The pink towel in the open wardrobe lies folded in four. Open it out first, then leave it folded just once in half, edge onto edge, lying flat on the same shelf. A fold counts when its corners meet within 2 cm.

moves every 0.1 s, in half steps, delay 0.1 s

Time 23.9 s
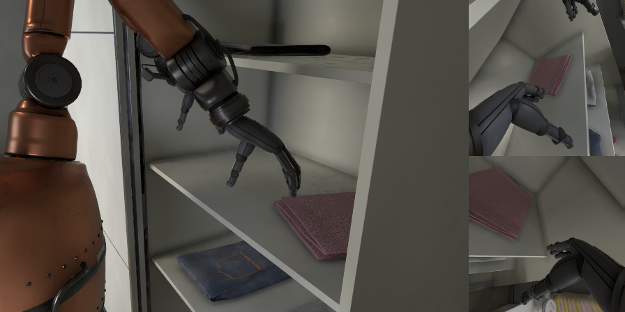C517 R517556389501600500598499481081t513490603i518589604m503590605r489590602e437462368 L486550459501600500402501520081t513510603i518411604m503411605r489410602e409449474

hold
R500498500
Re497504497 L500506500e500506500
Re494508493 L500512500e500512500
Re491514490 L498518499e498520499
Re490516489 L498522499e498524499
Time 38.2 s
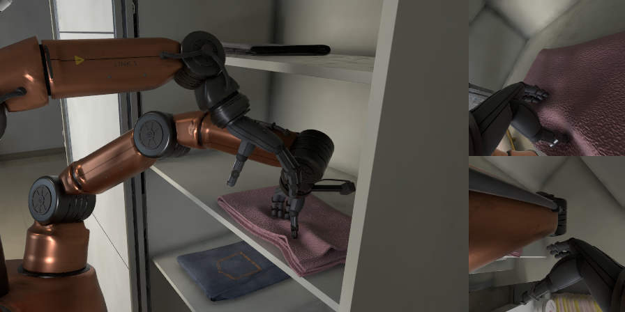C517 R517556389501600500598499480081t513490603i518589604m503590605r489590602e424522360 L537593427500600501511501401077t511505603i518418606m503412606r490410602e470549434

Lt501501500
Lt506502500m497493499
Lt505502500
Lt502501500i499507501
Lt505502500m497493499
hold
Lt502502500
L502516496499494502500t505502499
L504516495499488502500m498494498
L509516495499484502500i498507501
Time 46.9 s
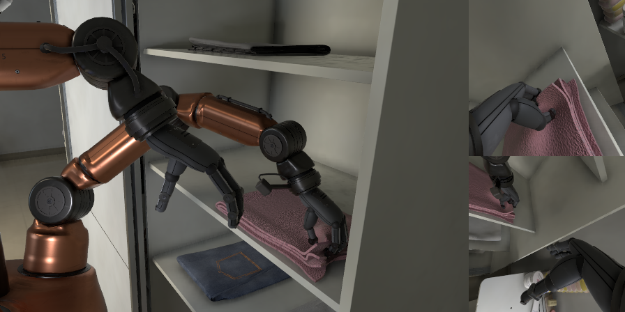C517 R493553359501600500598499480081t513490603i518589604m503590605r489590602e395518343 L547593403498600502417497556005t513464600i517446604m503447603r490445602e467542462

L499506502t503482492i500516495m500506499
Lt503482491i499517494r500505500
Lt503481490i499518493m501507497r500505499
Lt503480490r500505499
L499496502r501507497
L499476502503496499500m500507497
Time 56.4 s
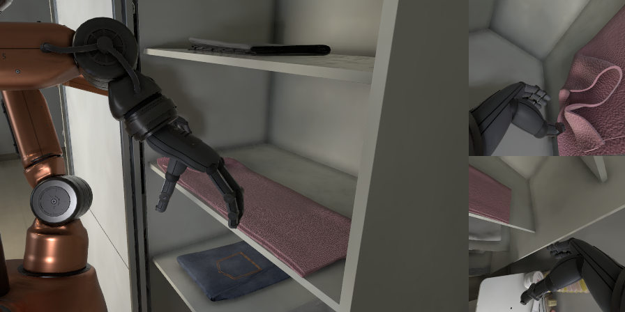C517 R494553360501600500598499480081t513490603i518589604m503590605r489590602e395518343 L464580529503599517435515425048t512491604i518430605m503431605r489430602e374524477

L478550464484510497500t501491500i500504500m500502500r500505500
L477554462483510499500t500496500m500504500
L484546471487508499500t501489499i500506500m500504499e482514507
L492536483t499500500i500501500m500501500r500502500e493506506
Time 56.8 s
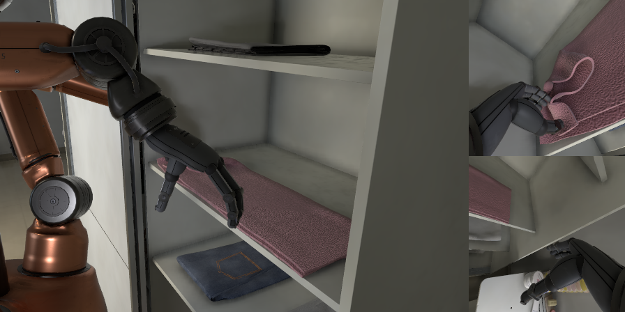C517 R493553360501600500598499480081t513490603i518589604m503590605r489590602e395518343 L460589523505600507431508428039t513486604i518434605m503433605r489434602e370526477

L496526494t500502500m500501500r501500500e503500503
Le506498501
L500506500499500502500t500504500r500499500
Lt500504500
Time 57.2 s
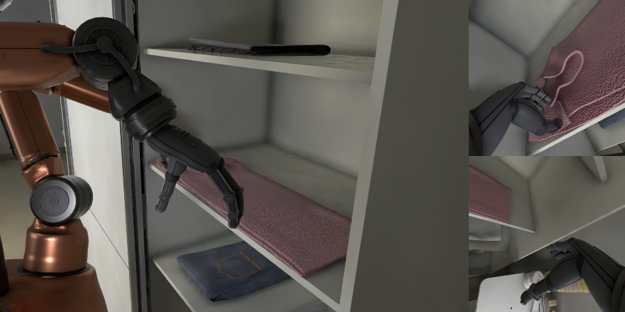C517 R494553359501600500598499480081t513490603i518589604m503590605r489590602e395517343 L460593521506600505430508429037t513484604i518435605m503434605r490434602e369527478

L500502500t500505501
hold
L500504500
L500508500t500503500
hold
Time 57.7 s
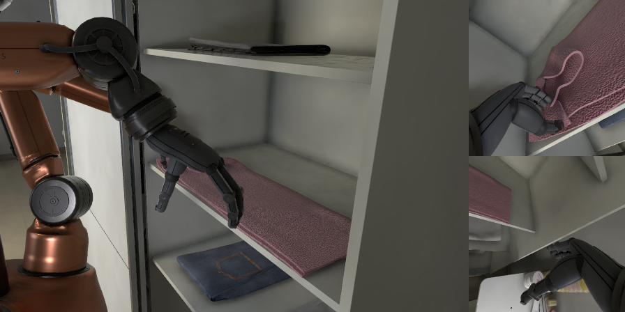C517 R493553359501600500598499480081t513490603i518589604m503590605r489590602e395518343 L460594521505600505430507429039t513487605i518435605m503434605r489434602e370527478

Li500498501m501500500
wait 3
Lt500497500i500502500m500504500r500504500
Lt501488499i500507499r500507500
Lt502476494i500514497m500507498
Lt503468489i500520495m500510497r500505500
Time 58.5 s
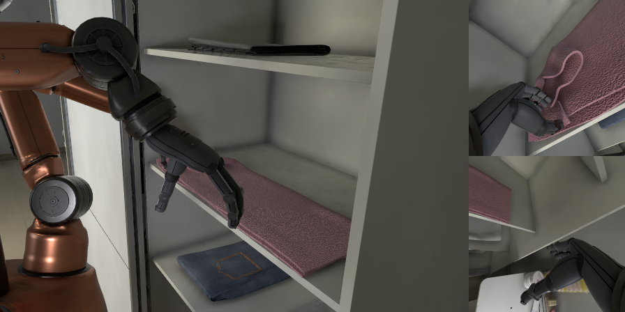C517 R493553359501600500598499480081t513490603i518589604m503590605r489590602e395518343 L460594521505600505430508429035t513484604i517437605m504436605r489438602e370527478

Li500519495m500509498r500504500
Lt503479492i499518495m500508499r500505500
Li499516495m500507499r500505500
Lt503484493i499516495m500509498r500505500
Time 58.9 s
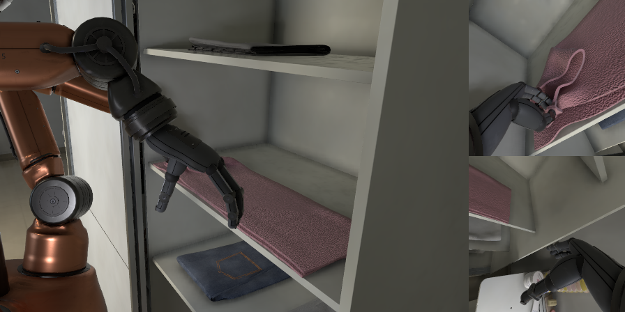C517 R493553359501600500598499480081t513490603i518589604m503590605r489590602e395518343 L460594521506600505430508429009t512465600i518445604m504443603r489443602e370527478

Lt503483492i499516495m500509498r500504500
L498506499t503482491i499516494m500510497r500504500
Lt503481491i499516494
Li500516494m501510497r500502500
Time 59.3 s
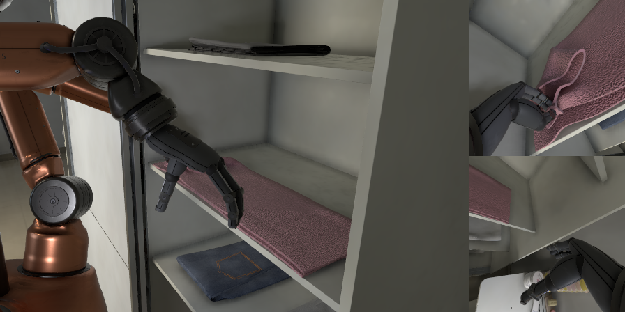C517 R494553359501600500598499480081t513490603i518589604m503590605r489590602e395518343 L460594521506600506430508429006t513465601i517449604m503445604r489449602e370527478

Lt504480490i500516494r500502500
Lm501511497
L500504500500500500500t503479490i499516494r500502500
L502488501506500496500t503479489
L506468502512502492500i499517493m500511496
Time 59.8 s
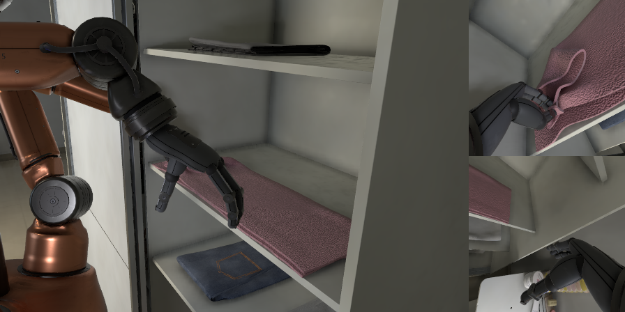C517 R493553359501600500598499480081t513490603i518589604m503590605r489590602e395518343 L460593522506600506430509429004t513465602i518451605m504446605r489453602e369527478

L509456504516502489500t503478488m500511496r500502500
L508454506515502491500t502478488m500509497
L503470503509502495500i496516493
Lt501477488m500509497r500501500
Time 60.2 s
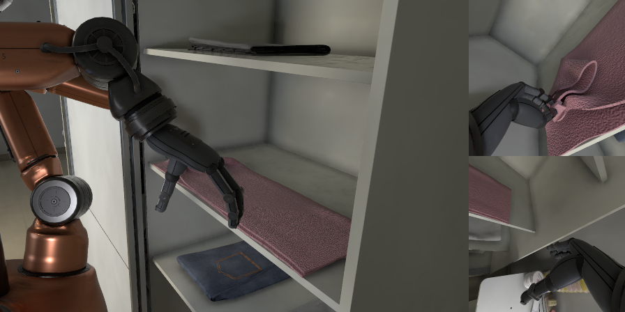C517 R494553359501600500598499480081t513490603i518589604m503590605r489590602e395518343 L462584523513598516430520431001t515465602i521452605m504450605r489455602e367527475

L500500500501500498500r500501500
Lt501476488m500509496
Li494516493r500501500
Lt501476487m501510496r500501500
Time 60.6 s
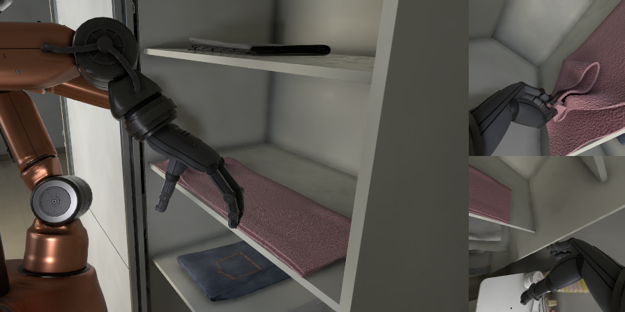C517 R494553360501600500598499480081t513490603i518589604m503590605r489590602e395518343 L462584523514598517430521432001t516465602i523453605m503450605r489456602e366528475

L513482506507494499500t501476487i494517492r500502500
L534450517517484496500i496518492
L551428522523478493500t502475487
L559424526526476491500i497519492
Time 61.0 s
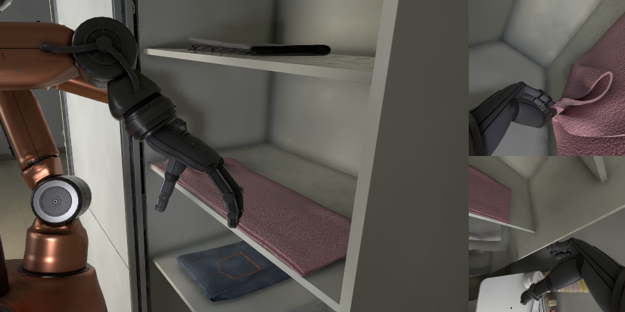C517 R493553359501600500598499480081t513490603i518589604m503590605r489590602e395518343 L467577525514596525436528429000t513464602i518452605m504451605r489457602e370525473

L561432531527480488500i500520491m500510495
L567442536527488483500r500501500
L572454540528498482500t504475486i500521491m501511495
L576464546527504479500
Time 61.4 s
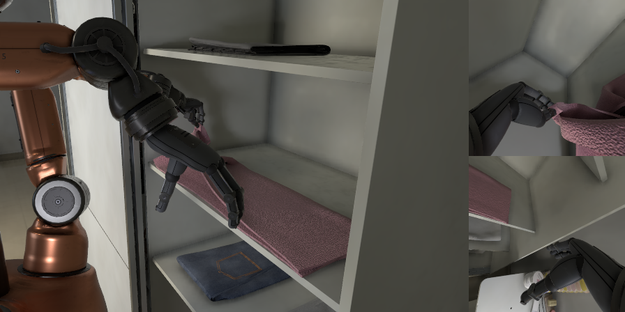C517 R494553359501600500598499480081t513490603i518589604m503590605r489590602e395518343 L479565531517589543447545428000t513464602i517451606m503451606r489458602e384519473

L577470549527506479500
L577476549527506479500m500511494r500501500
L576488551523504482500
L575506554516500489500i498521490
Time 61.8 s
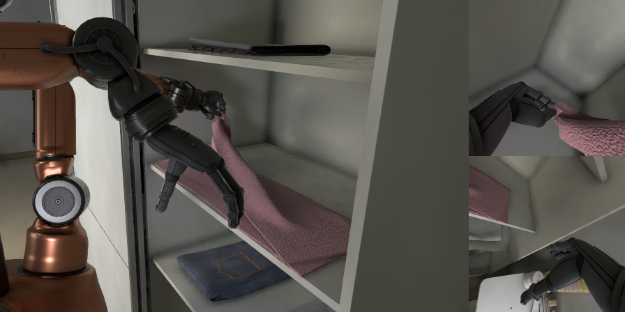C517 R494553359501600500598499480081t513490603i518589604m503590605r489590602e395518343 L498557544532574559454567441000t513464603i518452606m503451606r489459602e398518478

L570524559509498495500t504474486
L567536562507496499500m502510495
L565540566506496501500
L563540565504496500500
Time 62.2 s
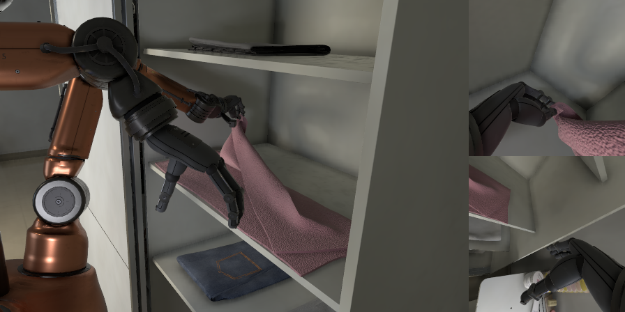C517 R494553359501600500598499480081t513490603i518589604m503590605r489590602e395518343 L513563557533569565457572445000t515463603i520452606m503453605r489459602e418521483

L561542561502496501500m501510495
L554544556497496503500
L544544550489496506500
L535544546482496507500t502474485
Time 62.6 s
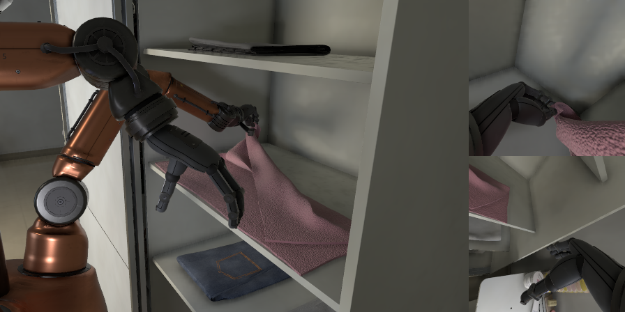C517 R494553360501600500598499480081t513490603i518589604m503590605r489590602e395518343 L525572570530570564458570443000t515463603i520452606m504453605r489459602e437529488

L530546541478498506500
L528546541477498507500
L530546541477498507500
L533546540477498507500
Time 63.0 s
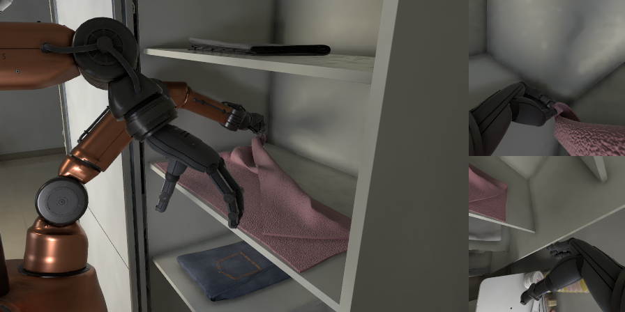C517 R494553360501600500598499480081t513490603i518589604m503590605r489590602e395518343 L532582578524581553455558432000t515464603i520452606m504453605r489459602e448538492

L524536530482498505500i496521490
L508518517
L501502503498500499500
hold
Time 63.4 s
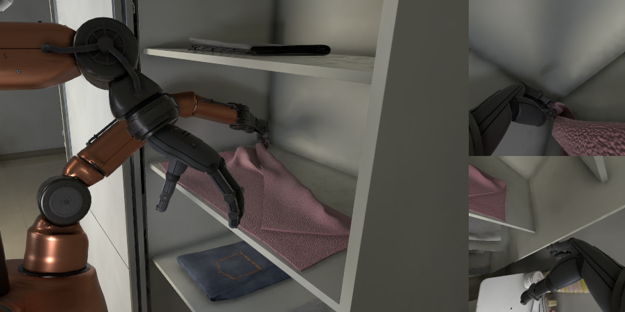C517 R494553360501600500598499480081t513490603i518589604m503590605r489590602e395518343 L536589584521587545455549426000t514464603i520452606m504453605r489459602e453548498

hold
hold
hold
L501510503
L503520508
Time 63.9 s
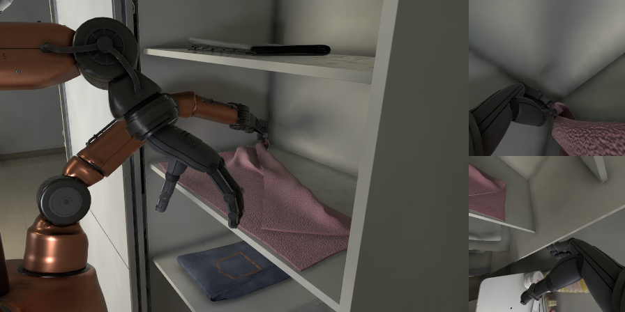C517 R494553360501600500598499480081t513490603i518589604m503590605r489590602e395518343 L536589583522587544455549426000t514463603i519452606m504453605r489459602e454548498

L505518509t501481490i497516493m500507496r500498500
Lt499497498i498505497m500500498r500493500
L501500503t499512502i499494499m500493500r500483501
L502498505t499511502i499497499m501496500r500493500
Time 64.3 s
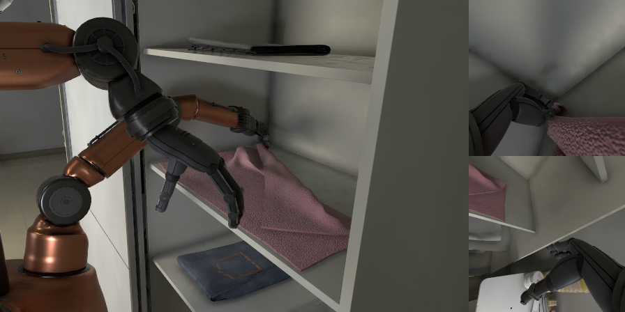C517 R494553360501600500598499480081t513490603i518589604m503590605r489590602e395518343 L536591584522587544455549426000t513463603i519451606m503452605r489458602e455550499

Lt499522502i499489499m501488500r500490499
L503500503t499515501i499494500m500494500r500496499
Lt500522499i500489500m500489500r500487500
L502496501t500520499
